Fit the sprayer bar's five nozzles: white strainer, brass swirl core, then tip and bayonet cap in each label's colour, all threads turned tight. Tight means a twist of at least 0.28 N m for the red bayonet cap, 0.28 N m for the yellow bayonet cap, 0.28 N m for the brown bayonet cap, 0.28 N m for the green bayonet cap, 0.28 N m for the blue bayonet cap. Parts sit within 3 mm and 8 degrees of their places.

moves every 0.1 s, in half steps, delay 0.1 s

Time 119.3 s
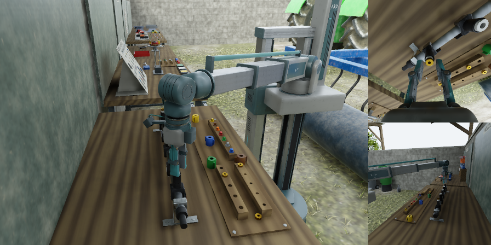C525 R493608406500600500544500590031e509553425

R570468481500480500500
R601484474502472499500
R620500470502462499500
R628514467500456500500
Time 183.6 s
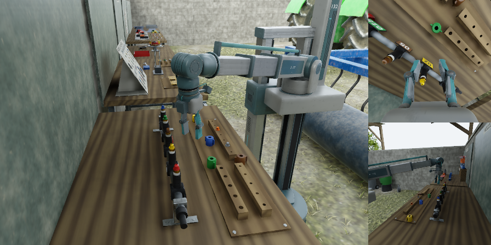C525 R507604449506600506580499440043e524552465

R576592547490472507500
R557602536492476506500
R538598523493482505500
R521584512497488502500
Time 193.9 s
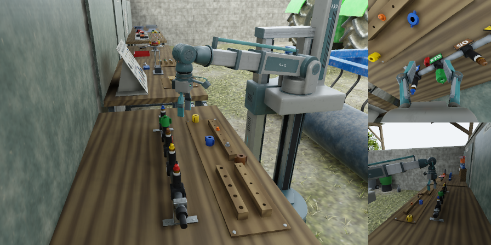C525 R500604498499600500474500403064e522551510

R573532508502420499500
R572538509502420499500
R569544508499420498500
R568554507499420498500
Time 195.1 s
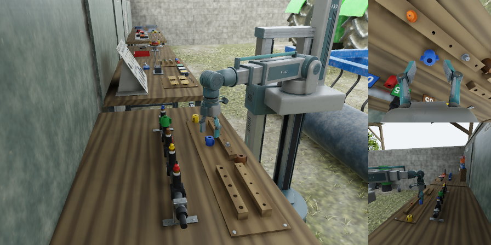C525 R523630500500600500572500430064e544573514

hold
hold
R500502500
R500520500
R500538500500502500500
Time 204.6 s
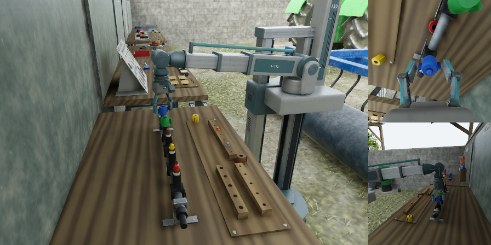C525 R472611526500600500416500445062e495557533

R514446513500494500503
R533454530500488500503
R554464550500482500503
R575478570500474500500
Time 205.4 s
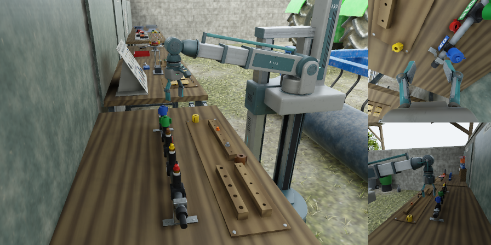C525 R489602542500600500431500428065e515550549

R589546582502456499500
R580562576502456499500
R574578568502458499500
R558590555500464500500
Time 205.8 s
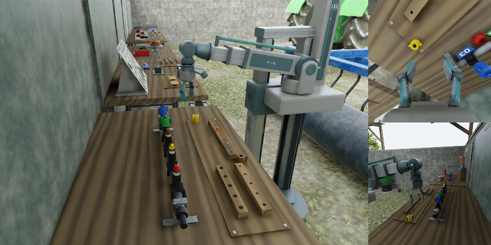C525 R503610555500600500451500413065e529558560

R542596539500470500500
R524588525500478500500
R512574511500484500500
R505550504
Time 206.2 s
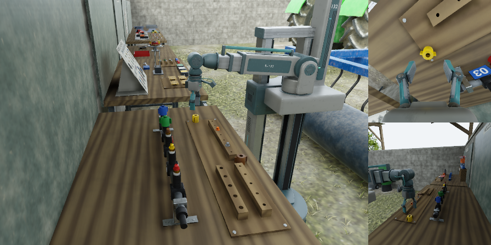C525 R510625562500600500467500406065e535571565

hold
R500510500
hold
hold
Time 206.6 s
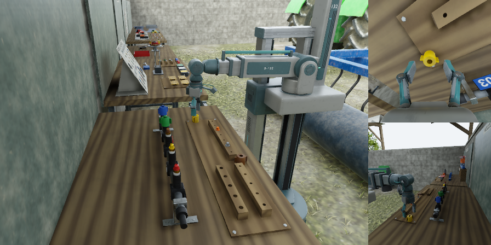C525 R511630562500600500469500405065e535573565

hold
R500520500
R500538500
R500550500503500501500
R500546500
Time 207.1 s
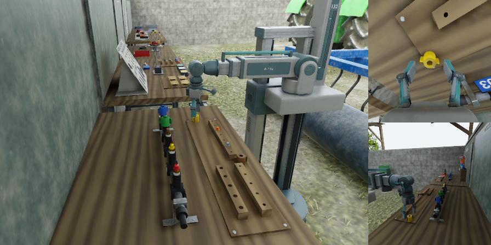C525 R511633562500600500469500405065e535577565

R500532500
R500518500500500500500
hold
hold
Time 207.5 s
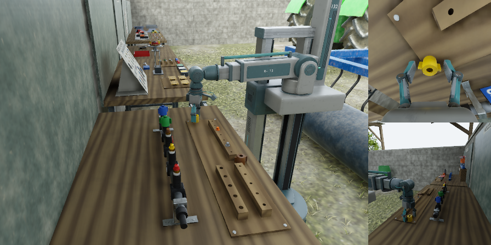C525 R511639562500600501469501405065e535581565

hold
R500500500500500500476
hold
hold
hold
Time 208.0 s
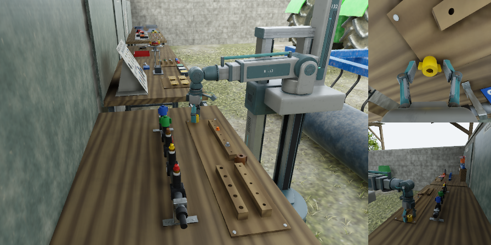C525 R511639562500600501469501405053e535581565

hold
hold
R500486500
R500462500500498500490
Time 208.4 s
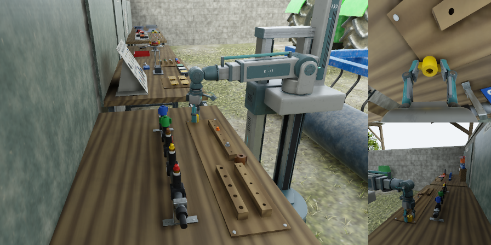C525 R511639562500600501469501405049e535580565

R498432490500496500500
R496406473500492500500
R491396448500488500500
R485398423500484500500
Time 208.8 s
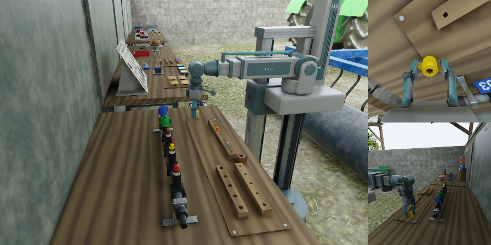C525 R510627560500600501472501404048e535570562

R480410402500480500500
R477422387499478498500
R476434378499476498500
R474444372499474498500
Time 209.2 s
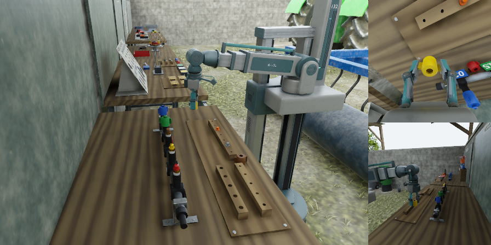C525 R507612544500600501483501402048e530558547

R475452369500474500500
R475460366498472501500
R475464366498472501500
R474468365497470499500
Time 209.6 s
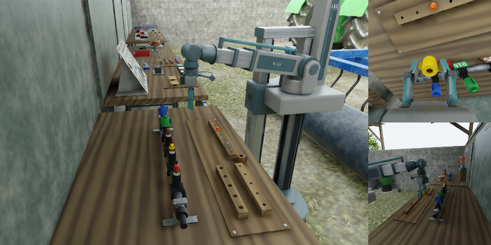C525 R503604522500600501498501400048e525552529

R474472365499470498500
R473474363499470498500
R473478363500470500500
R473480363498472501500
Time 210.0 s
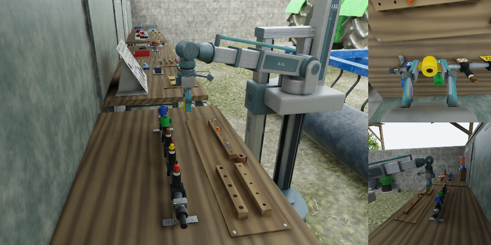C525 R498600500500600501515501401048e519547508

R473484363498472501500
R475486362498472501500
R475488362500474500500
R475492362500474500500
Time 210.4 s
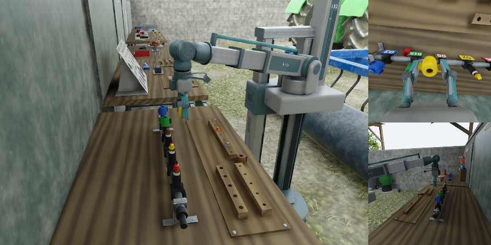C525 R494597477500600501531501405048e514545488

R473494363499476498500
R473498363497478499500
R474502367498480501500
R477508375498484501500
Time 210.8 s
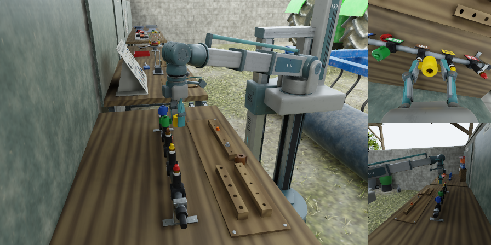C525 R489596454500600500544500410048e508544467

R481516399500488500500
R487524429500492500500
R492522460
R496516481
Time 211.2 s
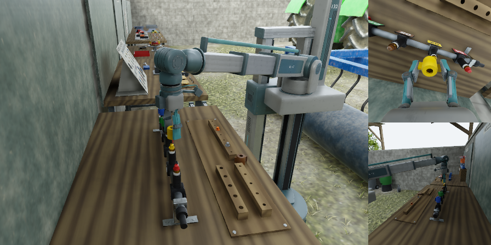C525 R486599438500600501550501413048e505546453

hold
hold
hold
hold
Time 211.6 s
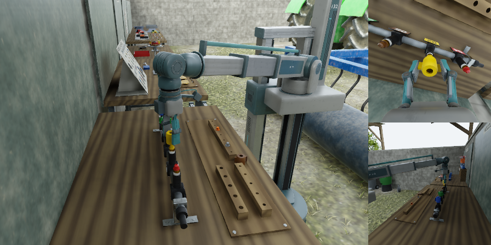C525 R486600436500600500550501414048e504547453

R500518500
R500536500
R500548500
R500546500
R500536500
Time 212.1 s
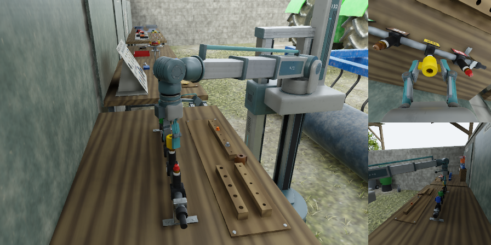C525 R486606436500600501550501413048e504553453

R500528500
R500518500
hold
hold
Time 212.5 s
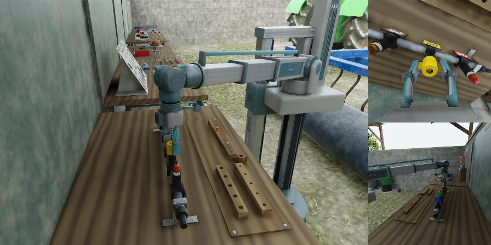C525 R486610436500600501550501413048e504556453

hold
R500504500
R500510500
R500512500
R500508500500504500500
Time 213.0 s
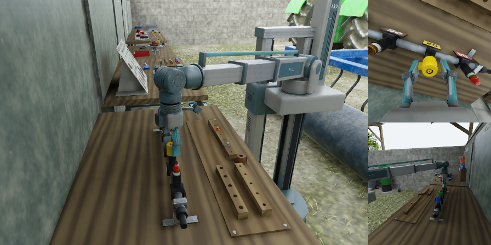C525 R486611436500600500550501413048e505557453

R500504500500524500500
R500502500500552500500
R500502500500584500500
R500502500500608500500
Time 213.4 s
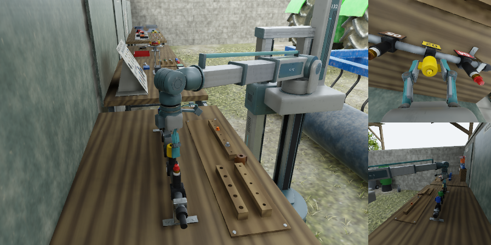C525 R486612436500600500535500406048e504558453

R500502500500624500500
R500502500500630500500
R500502500500630500500
R500502500500626500500
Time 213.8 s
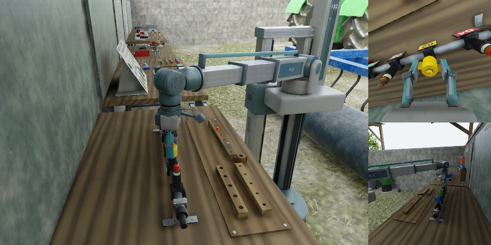C525 R486612436500600500467500405048e504558453

R500502500500608500500
R500502500500586500500
R500502500500560500500
R500502500500540500500
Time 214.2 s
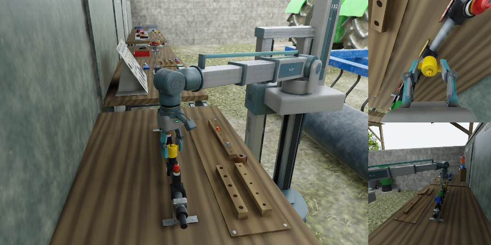C525 R486612436500600500420500440048e504558453

R500502500500524500500
R500502500500516500500
hold
hold
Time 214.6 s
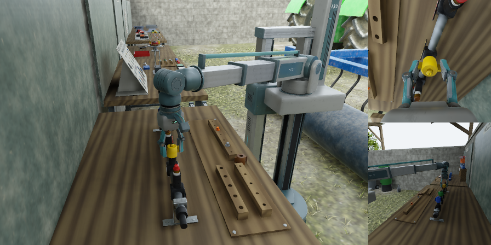C525 R486612436500600500413500450048e504558453

R500500500500500500500
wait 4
R500500500500500500513
hold
hold
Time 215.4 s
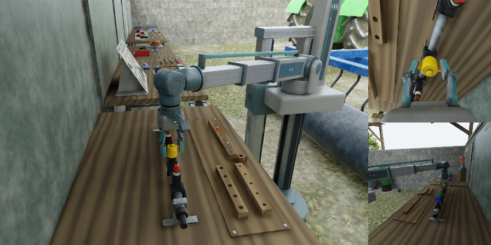C525 R486612436500600500413500451052e504558453

hold
R500498500
R500482500
R500460500
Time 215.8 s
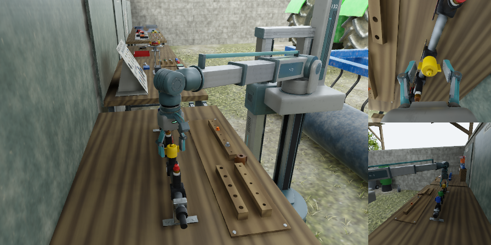C525 R486612436500600500413500451062e504557453

R508444504
R520438508500502500503
R548446520
R577460530500506500500
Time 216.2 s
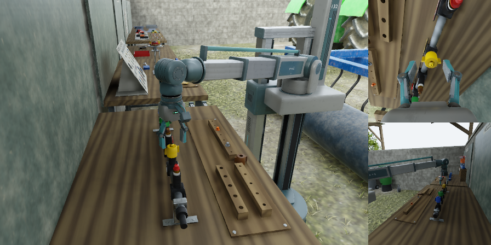C525 R489603437500600500413500451065e507549454

R603476543500508500500
R616492548500510500500
R623506551500510500500
R623516551500510500500
